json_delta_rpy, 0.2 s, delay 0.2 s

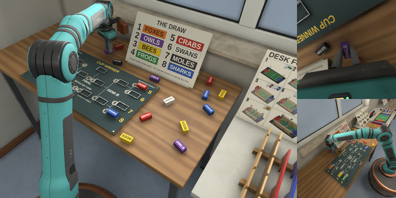R 703 539 851, 0 0 -100, 3 100 0, 23. Camera 108 -400 1556, 49 51 -71, 72 -69 0

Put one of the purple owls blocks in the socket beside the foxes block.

{"arm": {"position": {"x": -33.6, "y": 23.2, "z": 5.2}, "rotation": {"roll": 0.1, "pitch": 0.0, "yaw": 16.5}, "grip": 0.00}}
